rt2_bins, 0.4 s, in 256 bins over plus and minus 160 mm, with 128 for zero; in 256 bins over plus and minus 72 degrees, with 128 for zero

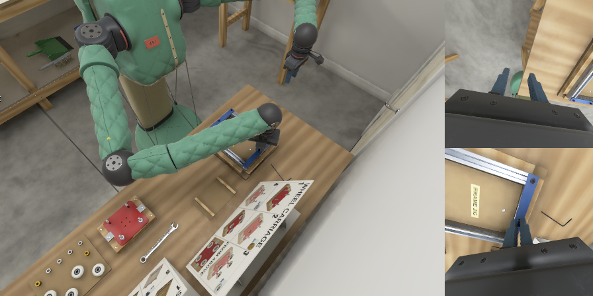R 796 -65 85, 0 0 -100, 87 49 0, 7. L 691 272 152, -1 0 -100, -1 -100 0, 40. Base. Camera 1018 -549 974, -32 37 -87, 74 67 2

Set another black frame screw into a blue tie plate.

0 128 128 121 128 128 128 255 128 128 128 128 128 128 163 128 128 128
